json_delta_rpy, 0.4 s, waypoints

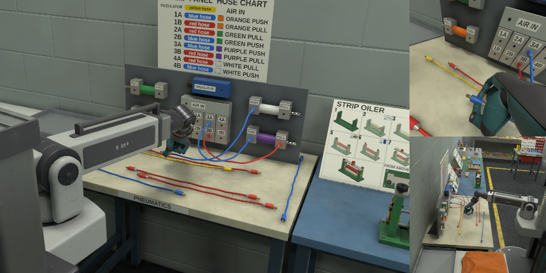R 615 41 46, -22 34 -91, 96 23 -15, 0, tips 17 36 104, 19 59 103, 7 33 77, -8 29 71, -16 31 61. Base. Camera -561 -793 719, 80 46 -38, 51 -86 4

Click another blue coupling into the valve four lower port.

{"arm": {"position": {"x": 23.6, "y": -32.3, "z": 50.4}, "rotation": {"roll": -1.2, "pitch": 10.0, "yaw": -22.4}, "thumb": {"thumb_x": 3.5, "thumb_y": 25.2, "thumb_z": -19.2}, "index": {"index_x": 5.4, "index_y": -22.9, "index_z": -19.8}, "middle": {"middle_x": 0.0, "middle_y": -0.6, "middle_z": -6.5}, "ring": {"ring_x": 0.1, "ring_y": -0.7, "ring_z": -6.3}, "little": {"little_x": 0.2, "little_y": 0.0, "little_z": -4.5}}, "base": {"forward": 0.0, "left": 0.1, "turn_left": 0.0}}
